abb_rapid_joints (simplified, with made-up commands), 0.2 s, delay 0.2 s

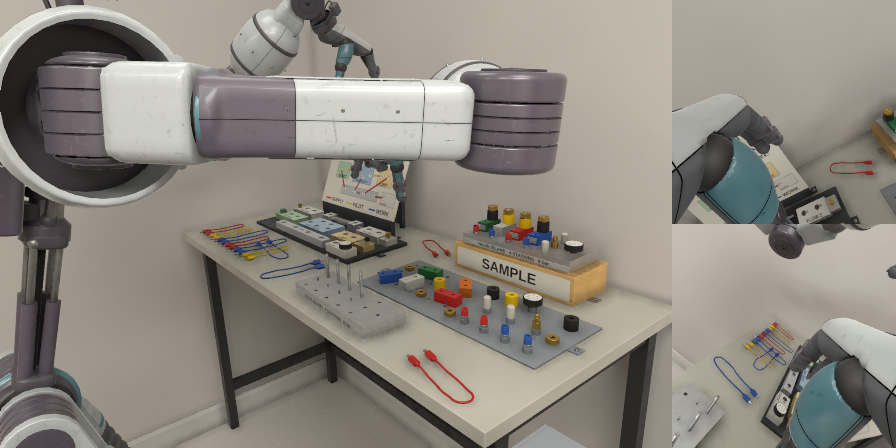R joints 98 46 -85 100 -55 54 124, 644 -24 1123, -1 26 -96, -11 96 26, 85, tips 21 -14 152, 22 129 153, 8 55 93. L joints 91 35 -45 102 52 -105 45, 752 159 1325, 0 0 -100, -100 0 0, 119, tips 22 14 152, 30 -130 154, 6 -130 154. Torso joints 534. Camera -125 -869 1372, 58 76 -29, 78 -62 -7
T_ROB_R: MoveAbsJ [97.7,45.5,-85.5,99.9,-54.8,53.7,124.2], v10, fine, tool0;
T_ROB_R: g_MoveTo 85.4;
T_ROB_R: Set_thumb [21.4,-13.8,151.8];
T_ROB_R: Set_index [21.7,129.4,152.5];
T_ROB_R: Set_middle [8.1,54.7,92.9];
T_ROB_L: MoveAbsJ [90.8,35.1,-44.7,101.8,52.1,-105.0,44.8], v10, fine, tool0;
T_ROB_L: g_MoveTo 119.0;
T_ROB_L: Set_thumb [21.5,13.6,151.9];
T_ROB_L: Set_index [29.9,-129.6,153.6];
T_ROB_L: Set_middle [5.8,-130.1,154.5];
Set_torso [534.0];

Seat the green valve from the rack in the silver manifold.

T_ROB_R: MoveAbsJ [102.3,43.4,-90.6,98.6,-61.5,59.7,128.5], v150, fine, tool0;
T_ROB_R: g_MoveTo 85.6;
T_ROB_R: Set_thumb [21.2,-13.5,151.9];
T_ROB_R: Set_index [22.5,129.6,152.6];
T_ROB_R: Set_middle [8.1,54.7,92.8];
T_ROB_L: MoveAbsJ [90.7,35.1,-44.7,101.8,52.1,-104.9,44.8], v10, fine, tool0;
